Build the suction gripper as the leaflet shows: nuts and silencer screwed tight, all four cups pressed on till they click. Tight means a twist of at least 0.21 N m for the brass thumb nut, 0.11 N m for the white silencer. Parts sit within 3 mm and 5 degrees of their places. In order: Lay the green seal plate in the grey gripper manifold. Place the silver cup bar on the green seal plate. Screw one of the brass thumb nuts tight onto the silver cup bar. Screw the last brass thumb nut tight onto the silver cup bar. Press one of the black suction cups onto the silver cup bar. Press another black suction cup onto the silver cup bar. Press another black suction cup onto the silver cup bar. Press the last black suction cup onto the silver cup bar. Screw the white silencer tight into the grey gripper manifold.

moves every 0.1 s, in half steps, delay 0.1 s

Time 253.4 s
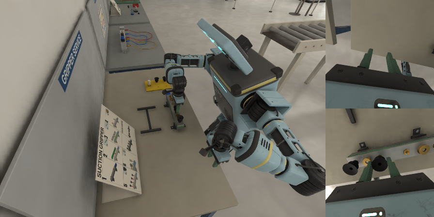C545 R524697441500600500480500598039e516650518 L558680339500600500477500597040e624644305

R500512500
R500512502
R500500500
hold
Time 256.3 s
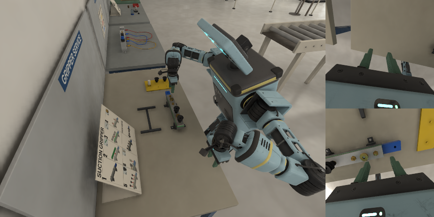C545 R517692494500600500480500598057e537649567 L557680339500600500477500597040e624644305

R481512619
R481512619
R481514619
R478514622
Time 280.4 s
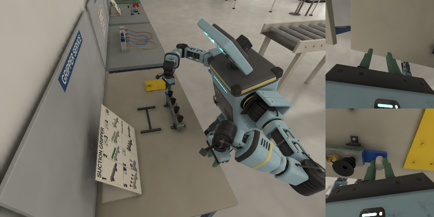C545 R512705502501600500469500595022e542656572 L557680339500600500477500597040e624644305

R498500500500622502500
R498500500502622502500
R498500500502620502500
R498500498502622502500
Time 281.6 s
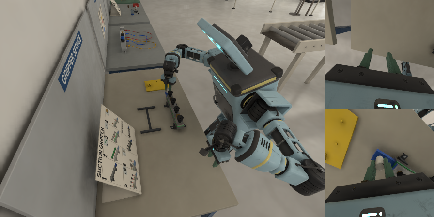C545 R512705502500600500570500429022e542657572 L558679339500600500477500597040e624644305

R498502500500620500500
R498502500500620500500
R498502500500622500500
R498502500500622500500
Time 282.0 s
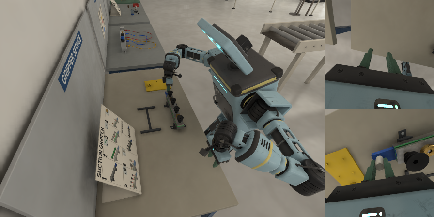C545 R512705501500600500478500402022e542657572 L558680339500600500477500597040e624644305

R498502500500620500500e498500498
R498502500500620500500
R498502500500622500500
R498502500500620500500e500500500
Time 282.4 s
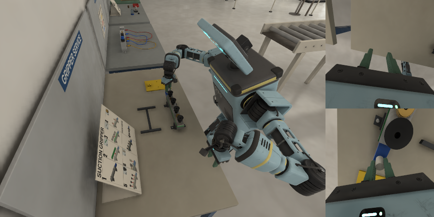C545 R512705501500600500410500456022e542657572 L558680339500600500477500597040e624644305

R498502500500612500500
R498502500500572500500
R498502500500528500515
R498502500500504500510
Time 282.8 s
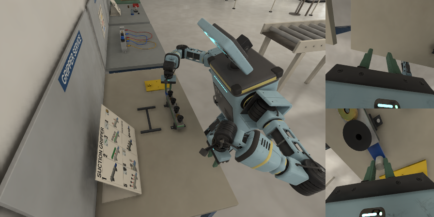C545 R512705501500600500400500508022e542657572 L558680339500600500477500597040e624644305

hold
R500500500
R502500500500492500500
R500500500500452500500
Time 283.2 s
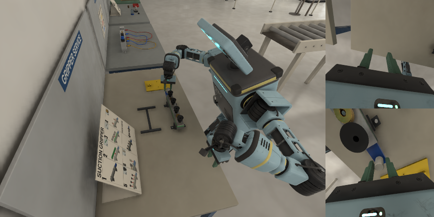C545 R512705501500600500400500506032e542657572 L557680339500600500477500597040e624644305

R500500500500410500500
R500500500500390500500
R500500500500386500500e500492502
R500500500500386500500
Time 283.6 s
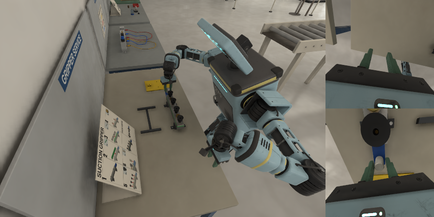C545 R512705501500600500422500438032e542657572 L557680339500600500477500597040e624644305

R500498500500386500500
R500498500500386500500
R500500500500386500500
R500502500500386500500e500494500
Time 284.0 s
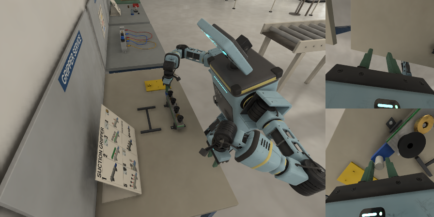C545 R512705501500600500495500400032e542657572 L557680339500600500477500597040e624644305

R500502500500386500500
R500500500500384500500
R500500500500386498500
R500500500500386500500
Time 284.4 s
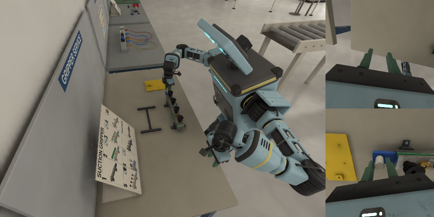C545 R512705501500600500571500430032e542656572 L557680339500600500477500597040e624644305

R500500500500386500500e500494500
R502500500500386500500
R500498500500384500500
R500500500500386500500
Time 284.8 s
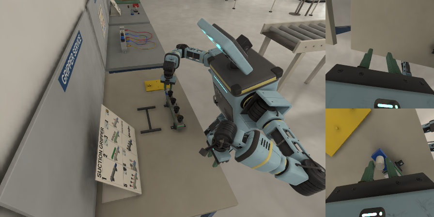C545 R512705501500600500600500507032e542656572 L557680339500600500477500597040e624644305

R498500500500386500500
R500500500500386500500e498496498
R500500500500386500500
R500500500500384500500
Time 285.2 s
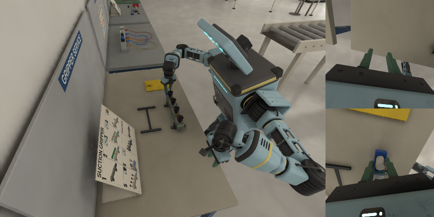C545 R512705501500600500569500572032e542656572 L557680339500600500477500597040e624644305

R500500500500384498500e498494500
R500500500500386498500
R500500500500386500500
R500500500500386500500
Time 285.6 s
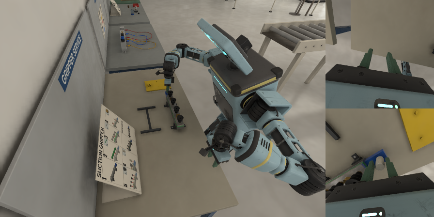C545 R512705501500600500492500600032e542655572 L557680339500600500477500597040e624644305

R500500500500394500468
R500500500500434500500
R500500500500474500500
hold
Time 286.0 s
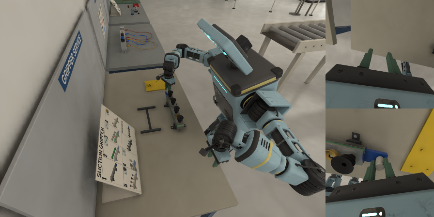C545 R512705501500600500435500576022e542655572 L557680339500600500477500597040e624644305

hold
hold
R500500500500548500500e500494500
R500500500500596500500
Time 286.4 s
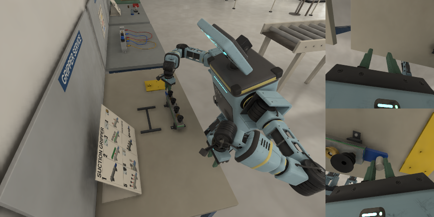C545 R512705501500600500445500584022e542655572 L557680339500600500477500597040e624644305

R500500500500614500500
R500500500500614500500
R502500500500614500500
R502500498500614500500e500496500
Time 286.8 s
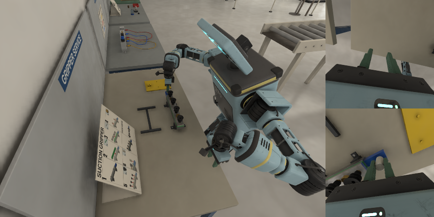C545 R512705502500600500536500593022e542656572 L557680339500600500477500597040e624644305

R502500498500614500500
R500500498500616500500
R500500498500614500500
R500500498500614500500
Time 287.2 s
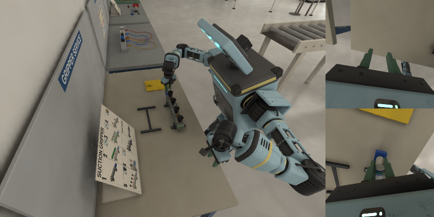C545 R512705502500600500594500534022e542656573 L557680339500600500477500597040e624644305

R500500498500614500500e498498498
R501500496500616500500
R499500496500614500500
R498500498500614500500
